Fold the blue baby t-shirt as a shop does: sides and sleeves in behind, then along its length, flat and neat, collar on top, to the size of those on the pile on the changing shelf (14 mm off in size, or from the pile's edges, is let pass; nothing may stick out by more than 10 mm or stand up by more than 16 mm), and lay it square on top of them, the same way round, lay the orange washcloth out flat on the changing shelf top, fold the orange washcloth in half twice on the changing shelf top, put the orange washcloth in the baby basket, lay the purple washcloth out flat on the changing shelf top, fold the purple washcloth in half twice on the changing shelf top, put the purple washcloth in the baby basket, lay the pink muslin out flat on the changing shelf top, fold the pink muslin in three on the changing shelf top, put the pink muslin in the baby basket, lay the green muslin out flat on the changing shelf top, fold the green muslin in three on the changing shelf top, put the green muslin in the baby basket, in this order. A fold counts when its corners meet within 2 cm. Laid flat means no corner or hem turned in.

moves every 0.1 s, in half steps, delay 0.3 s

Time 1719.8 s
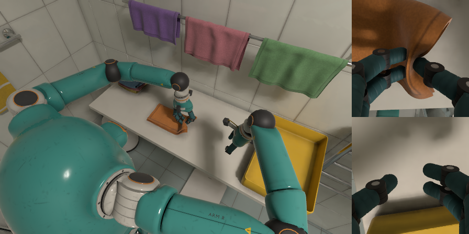C552 R553672349487596525555486582028t500477645i512522646m488522646e552615260 L507685388514599492585484451005t500511644i512490645m488490645e427636420

R518490478495500494500 L468484518489500486500
R513492482498500494500 L467488519489500486500
R510494487498500494500 L467492519492500486500t500488495
R505496493 L467498519492500486500m500508497
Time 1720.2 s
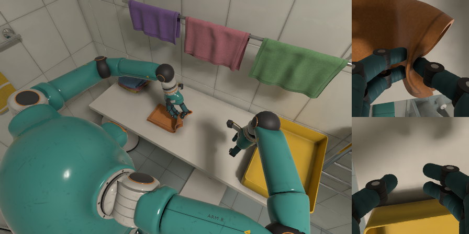C552 R557671345490597523555487582028t500477645i512522646m488522646e550612258 L500681391526595484583470452004t500511644i512490645m488490645e414639427

R503498498 L468500521490500487500
L466502522490500487500
L465502520493502488500
L464502519493502488500m500508497
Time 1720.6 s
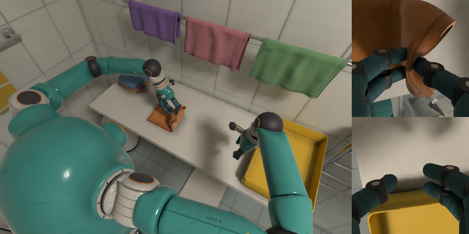C552 R559670342493597521555486583028t500477645i512522646m488522646e550611257 L494679395536591478579458455004t500511644i512490645m488491645e401643431

L468502518492500486500
L471504518493500488500
L472508517494500492500
L474514516494500492500
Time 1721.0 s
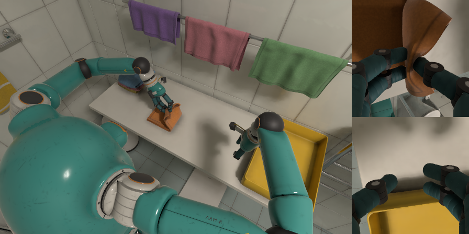C552 R559670342493597521555486583028t500477645i512522646m488522646e550611256 L486679400544585472574448457004t500511644i512490645m488491645e388647433

L474520516494500492500
L476522514497500492500
L477524510497500492500
L480524511495500494500i500509496
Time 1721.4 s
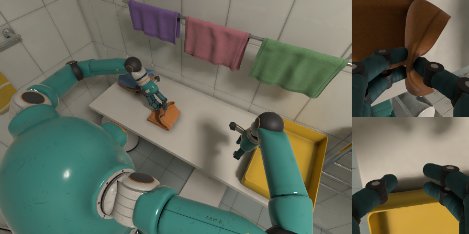C552 R559670342493597521555486583028t500477645i512522646m488522646e550611256 L481681403550581468570441460004t500511644i512490645m488491645e377650432

L482524509495500494500
L485526510497500492500
L485526507498500494500
L491516505498500497500
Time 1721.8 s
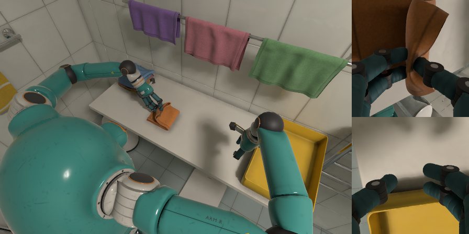C552 R559670342493597521555486583028t500477645i512522646m488522646e550611256 L476686406554577466567436462003t500511644i512491645m488491645e370654431

hold
R500500500
hold
hold
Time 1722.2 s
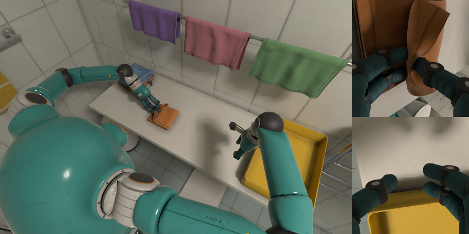C552 R559670342493597521555486583028t500477645i512522646m488522646e550611257 L474690407557574464565433464003t500511644i512491645m488491645e366656429

L498502501504504499500
L497506502508508501500
L495506504508508501500
L495502504508508501500t500489495i500508497m500507498
L497500502509506508500t500491496i500506498m500505498
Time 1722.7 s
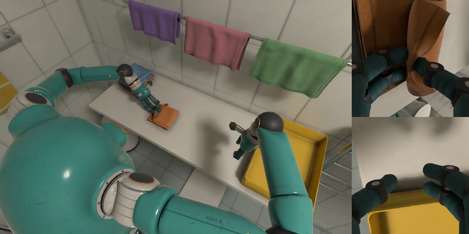C552 R559670342493597521555486583028t500477645i512522646m488522646e550611257 L474690407557574464564433462003t500511644i512491645m488491645e366656429

L498498501510502515500t500492496i500505498m500505498
L501498502512498518500t500495498i500503499m500502499
L500500500512498518500t500502500i500497500m500497501
L500498500511498520500t500508501i500492501m500491501
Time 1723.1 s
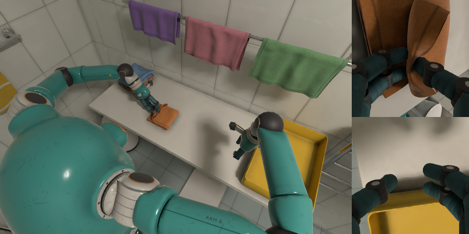C552 R559670342493597521555486583028t500477645i512522646m488522646e550611257 L473691408551579467564439454004t500511644i512490646m488491645e369653431

L498498501511498520500t500507501i500494501m500493501
L495498504511498520500t500508501i500493501m500493501
L490500503512498521500
L485498507512496521500t500503500i500497500m500497500
